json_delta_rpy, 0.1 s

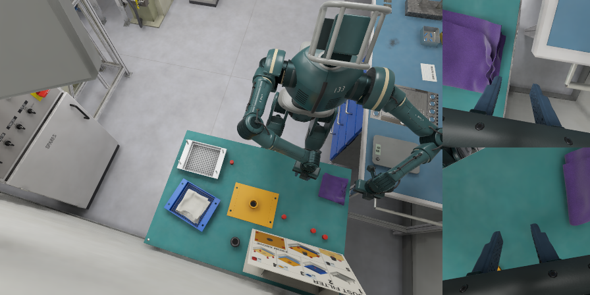R 381 44 74, 1 6 -100, 17 98 6, 44. L 397 312 66, 0 -2 -100, 7 100 -2, 44. Base. Camera 817 -179 1251, -37 -16 -91, -28 96 -5

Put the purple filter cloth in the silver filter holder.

{"right": {"position": {"x": 1.8, "y": 25.3, "z": -3.7}, "rotation": {"roll": 0.5, "pitch": -0.1, "yaw": 1.4}}, "left": {"position": {"x": 7.2, "y": 7.8, "z": 7.9}, "rotation": {"roll": 0.1, "pitch": -0.1, "yaw": -5.7}}}
